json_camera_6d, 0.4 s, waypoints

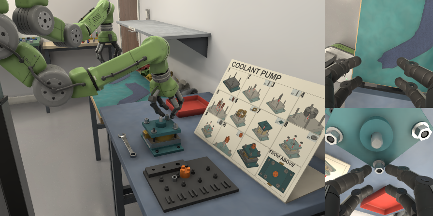R 24 11 991, 18 73 66, -90 -15 41, 20, tips 19 -18 147, 18 18 147, -18 18 146, -18 -18 146. L -277 -252 1446, 1 93 38, 86 -20 47, 55, tips 19 35 146, 18 -36 146, -18 -35 147, -18 35 146. Base. Camera 481, -1 -93 -38
{"right": {"position": [0.024, 0.011, 0.991], "rotation": [-0.404, 0.664, -0.630, -0.898, -0.155, 0.413], "gripper": 0.020, "thumb": [0.019, -0.018, 0.147], "index": [0.018, 0.018, 0.147], "middle": [-0.018, 0.018, 0.146], "ring": [-0.018, -0.018, 0.146]}, "left": {"position": [-0.277, -0.252, 1.446], "rotation": [-0.514, -0.319, 0.796, 0.858, -0.204, 0.472], "gripper": 0.055, "thumb": [0.019, 0.035, 0.146], "index": [0.018, -0.036, 0.146], "middle": [-0.018, -0.035, 0.147], "ring": [-0.018, 0.035, 0.146]}, "base": [0.000, 0.000, 0.000]}

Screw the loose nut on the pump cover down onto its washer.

{"right": {"position": [0.012, 0.012, 0.991], "rotation": [0.423, 0.655, -0.626, -0.892, 0.179, -0.416], "gripper": 0.020, "thumb": [0.019, -0.018, 0.147], "index": [0.018, 0.018, 0.147], "middle": [-0.018, 0.017, 0.146], "ring": [-0.018, -0.018, 0.146]}, "left": {"position": [-0.277, -0.252, 1.446], "rotation": [-0.514, -0.319, 0.796, 0.858, -0.204, 0.472], "gripper": 0.055, "thumb": [0.019, 0.035, 0.146], "index": [0.018, -0.036, 0.146], "middle": [-0.018, -0.035, 0.147], "ring": [-0.018, 0.035, 0.146]}, "base": [0.000, 0.000, 0.000]}
